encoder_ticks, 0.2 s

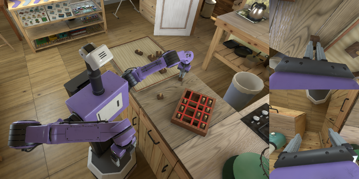R joints 170 31 41 106 4 -107 77, 393 -159 336, 0 0 -100, 0 100 0, 94. L joints 132 31 -70 85 62 -69 20, 244 718 62, 0 0 -100, -99 -12 0, 14. Torso joints 759. Base. Camera 600 -337 1067, -42 50 -75, 77 64 0
3982,2400,2516,3250,2096,833,2924,94,3547,2403,1249,3013,2759,1267,2277,14,759,0,0,2048

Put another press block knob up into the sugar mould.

3982,2402,2516,3251,2094,834,2923,94,3589,2358,1193,3004,2762,1178,2324,9,760,0,0,2048
